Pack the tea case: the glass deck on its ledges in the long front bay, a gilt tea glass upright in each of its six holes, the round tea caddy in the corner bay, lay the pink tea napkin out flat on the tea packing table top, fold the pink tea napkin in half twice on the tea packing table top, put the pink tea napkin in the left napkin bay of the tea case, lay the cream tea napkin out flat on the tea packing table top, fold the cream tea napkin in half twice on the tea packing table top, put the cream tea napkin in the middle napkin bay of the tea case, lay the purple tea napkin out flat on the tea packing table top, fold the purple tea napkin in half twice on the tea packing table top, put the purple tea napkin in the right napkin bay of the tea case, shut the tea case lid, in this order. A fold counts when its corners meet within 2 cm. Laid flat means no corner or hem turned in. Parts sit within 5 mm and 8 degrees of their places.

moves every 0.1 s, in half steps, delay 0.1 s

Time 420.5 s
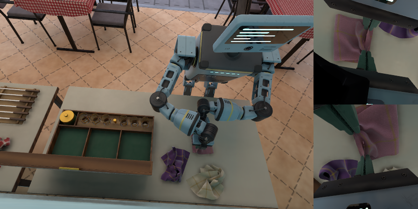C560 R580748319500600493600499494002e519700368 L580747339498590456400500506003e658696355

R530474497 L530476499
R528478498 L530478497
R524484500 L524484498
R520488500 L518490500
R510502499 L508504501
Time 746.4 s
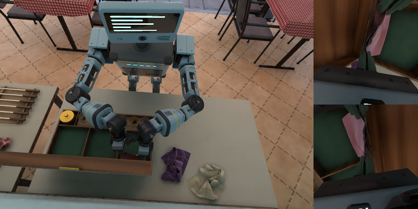C560 R469732305505592461494461408003e407699371 L496733300491592462505538592003e564698363

R502520518506500499500 L502518522506500499500
R502520518506500499500 L502520522506500499500
R502520518506500499500 L502520520506500499500
R502520518506500499500 L502518520506500499500
R500520518506500499500 L502518520506500499500
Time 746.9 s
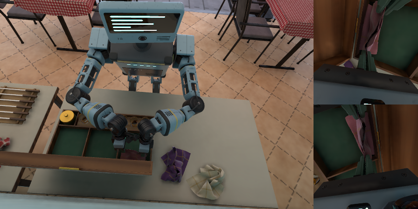C560 R470737310505594465494466406003e406701372 L497737305491594467505534594003e566701364

R500520518508500501500 L502518522508500499500
R502518518508500501500 L502518524508500499500
R504516518508500499500 L502516524508500499500
R502518520508500499500 L500516524508500499500
R500518520508500499500 L500516524508500499500
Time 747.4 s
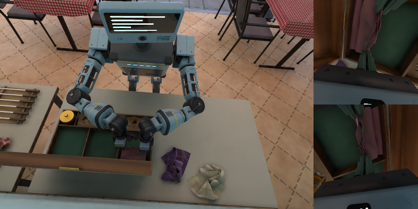C560 R470742315505596473494473404003e406705373 L497743312492596474505527596003e567704365

R502518520508500499500e494504503 L502516524508500499500
R504516520508500499500 L502514524508500499500e506504501
R502516520508500499500 L504514524508500499500e508502501
R502518520508500499500 L502514524508500499500
R502518520508500499500 L500516526510500499500
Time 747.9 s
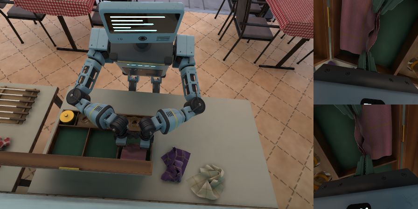C560 R470747321506598480494480402003e405707374 L498747318492598481505519598003e569706365

R502516522506500499500 L500514526508500501500
R500514522506500499500 L502514524506500501500
R500512520506500499500 L502512522506500499500
R500510518506500499500 L502510520506500499500
R499508512 L501510514506500499500
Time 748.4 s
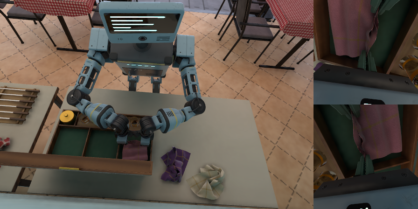C560 R471750326506599485494485401003e404709375 L498750324492599487505514599004e570709366

R501506506502500500500 L503508508
hold
R500500502
hold
R500500500
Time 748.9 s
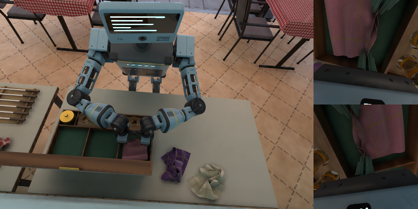C560 R471751328506599486494487401003e404710375 L498751326492599488505512599004e571709367

hold
L500504502
L500504504
R502502502502500500500 L503504506502500500500
R502502504 L503504508504500500500
R500502504502500500500 L501504510
R500502504504500500500 L501504510504500498500
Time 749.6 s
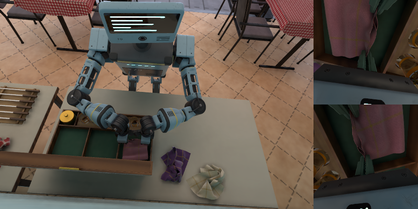C560 R471751328506599487494487401003e404710375 L498751327492599490505511599004e571710367

R500502504 L501504510
R501502506502500500500 L501504508504500500500
R500502504502500500500 L501506506
R500502502 L500504504502500500490
hold
